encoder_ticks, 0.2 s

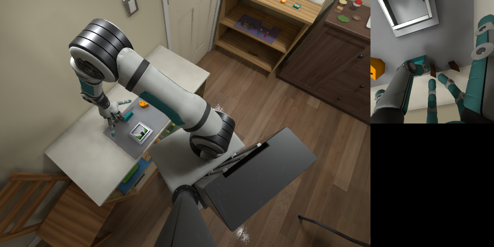R joints -33 48 99 0 34 -8, 513 297 80, -1 0 -100, 76 65 -1, 26, tips 0 -20 147, 113 -36 129, 12 17 146, -12 17 147, -113 -37 129. Torso joints 756. Camera -11 158 895, 30 -20 -93, -55 -83 0
1671,2595,3171,2052,2433,1959,26,0,-20,147,113,-36,129,12,17,146,-12,17,147,-113,-37,129,756

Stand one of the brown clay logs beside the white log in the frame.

1677,2611,3136,2047,2442,1851,25,0,-20,147,113,-36,129,12,17,146,-12,17,147,-113,-36,130,756
